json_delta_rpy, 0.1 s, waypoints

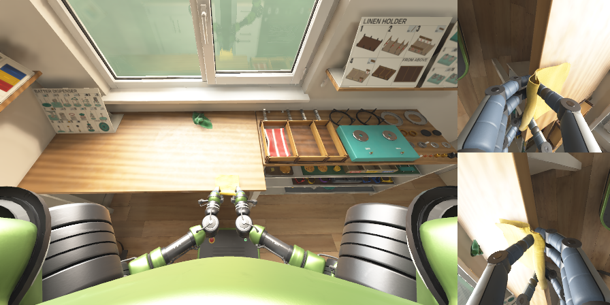R 362 -43 801, 58 12 -81, -82 7 -57, 0, tips 0 -6 147, 12 10 149, -12 10 148. L 362 52 801, 57 -13 -81, 82 6 57, 0, tips 0 7 147, 12 -10 148, -12 -9 149. Base. Head 0 58. Camera 100 0 1651, 53 0 -85, 0 -100 0

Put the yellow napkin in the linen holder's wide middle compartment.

{"right": {"position": {"x": 0.1, "y": 0.1, "z": 0.0}, "rotation": {"roll": 0.8, "pitch": -0.1, "yaw": -0.2}, "thumb": {"thumb_x": 0.0, "thumb_y": 33.3, "thumb_z": -22.6}, "index": {"index_x": 0.0, "index_y": -28.1, "index_z": -15.5}, "middle": {"middle_x": 0.0, "middle_y": -27.6, "middle_z": -15.4}}, "left": {"position": {"x": 0.1, "y": 0.0, "z": -0.1}, "rotation": {"roll": -0.8, "pitch": -0.1, "yaw": 0.4}, "thumb": {"thumb_x": 0.0, "thumb_y": -33.6, "thumb_z": -21.7}, "index": {"index_x": 0.0, "index_y": 27.9, "index_z": -14.8}, "middle": {"middle_x": 0.0, "middle_y": 27.7, "middle_z": -15.7}}, "base": {"forward": -0.5, "left": 0.2, "turn_left": 0.0}, "head": {"pan": 0.2, "tilt": 0.0}}
